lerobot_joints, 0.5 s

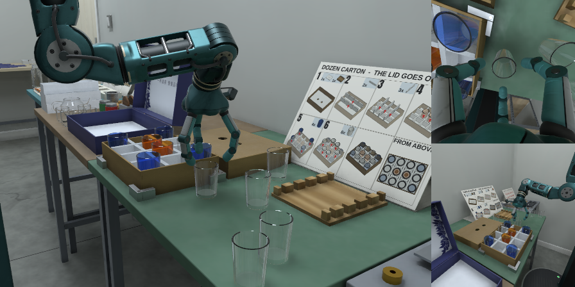R joints 30 -3 102 41 -100 93, 357 -76 98, 0 0 -100, -43 -90 0, 73, tips 0 -44 152, 39 23 152, -39 22 152. Torso joints 826. Base. Camera -221 -672 363, 69 67 -28, 70 -71 0
{"j1.pos": 29.6, "j2.pos": -2.5, "j3.pos": 102.3, "j4.pos": 40.7, "j5.pos": -100.1, "j6.pos": 93.2, "grip.pos": 49, "thumb_x.pos": 0.0, "thumb_y.pos": -44.5, "thumb_z.pos": 151.9, "index_x.pos": 39.1, "index_y.pos": 22.6, "index_z.pos": 152.0, "middle_x.pos": -38.6, "middle_y.pos": 22.3, "middle_z.pos": 152.3, "t1.pos": 826.3, "forward.pos": 0.0, "left.pos": 0.0, "turn_left.pos": 0.0}

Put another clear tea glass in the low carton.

{"j1.pos": 30.1, "j2.pos": -2.5, "j3.pos": 97.0, "j4.pos": 40.2, "j5.pos": -96.4, "j6.pos": 89.3, "grip.pos": 50, "thumb_x.pos": 0.0, "thumb_y.pos": -44.7, "thumb_z.pos": 151.9, "index_x.pos": 39.4, "index_y.pos": 22.7, "index_z.pos": 152.1, "middle_x.pos": -38.6, "middle_y.pos": 22.8, "middle_z.pos": 152.4, "t1.pos": 826.3, "forward.pos": 0.0, "left.pos": 0.0, "turn_left.pos": 0.0}
